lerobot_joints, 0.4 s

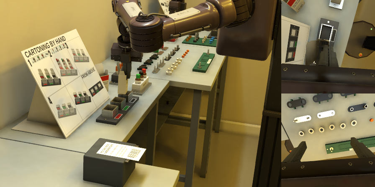R joints -29 131 3 85 -59 38 108, 468 -520 213, 0 0 -100, 0 -100 0, 110. L joints 69 52 -69 113 -82 -5 72, 443 135 127, 7 -29 -95, -97 -24 0, 0. Torso joints 781. Base. Camera -177 1659 612, 33 -89 -32, -93 -36 6
{"right_j1.pos": -28.9, "right_j2.pos": 131.1, "right_j3.pos": 2.6, "right_j4.pos": 85.0, "right_j5.pos": -59.3, "right_j6.pos": 37.8, "right_j7.pos": 107.7, "right_grip.pos": 100, "left_j1.pos": 68.9, "left_j2.pos": 52.1, "left_j3.pos": -68.6, "left_j4.pos": 113.5, "left_j5.pos": -82.5, "left_j6.pos": -4.8, "left_j7.pos": 71.6, "left_grip.pos": 0, "t1.pos": 781.5, "forward.pos": 0.0, "left.pos": 0.0, "turn_left.pos": 0.0}

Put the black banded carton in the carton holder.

{"right_j1.pos": -28.6, "right_j2.pos": 131.1, "right_j3.pos": 2.5, "right_j4.pos": 85.2, "right_j5.pos": -59.4, "right_j6.pos": 37.8, "right_j7.pos": 107.7, "right_grip.pos": 100, "left_j1.pos": 77.6, "left_j2.pos": 45.4, "left_j3.pos": -79.4, "left_j4.pos": 109.1, "left_j5.pos": -77.7, "left_j6.pos": -1.1, "left_j7.pos": 67.9, "left_grip.pos": 0, "t1.pos": 781.3, "forward.pos": 0.0, "left.pos": 0.0, "turn_left.pos": 0.0}
